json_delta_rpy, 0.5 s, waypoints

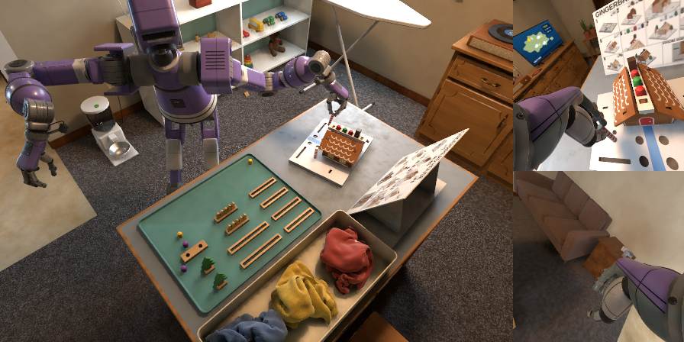R 458 -367 1002, 0 0 -100, 90 -43 0, 34, tips 15 22 125, 24 71 126, 6 71 125, -10 40 66. L 75 654 952, 8 -9 -99, -19 -98 7, 3, tips 15 -36 124, 24 -54 126, 6 -53 125, -10 -43 56. Base. Camera 1143 317 1816, -65 1 -76, 1 100 -1

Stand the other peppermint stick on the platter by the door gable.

{"right": {"position": {"x": -0.1, "y": 0.1, "z": -0.2}, "thumb": {"thumb_x": 0.1, "thumb_y": 0.0, "thumb_z": 0.0}, "index": {"index_x": 0.0, "index_y": 0.1, "index_z": 0.0}, "middle": {"middle_x": 0.0, "middle_y": -0.1, "middle_z": 0.0}, "ring": {"ring_x": 0.0, "ring_y": 0.0, "ring_z": -0.7}}, "left": {"position": {"x": -0.1, "y": 23.7, "z": -32.7}, "rotation": {"roll": -0.9, "pitch": 0.3, "yaw": 7.3}, "grip": 0.00, "thumb": {"thumb_x": 2.8, "thumb_y": -6.2, "thumb_z": -1.8}, "index": {"index_x": -1.8, "index_y": 6.7, "index_z": -2.4}, "middle": {"middle_x": 0.0, "middle_y": 0.1, "middle_z": 0.0}, "ring": {"ring_x": 0.0, "ring_y": 0.0, "ring_z": 0.1}}, "base": {"forward": -0.1, "left": 0.1, "turn_left": 0.0}}
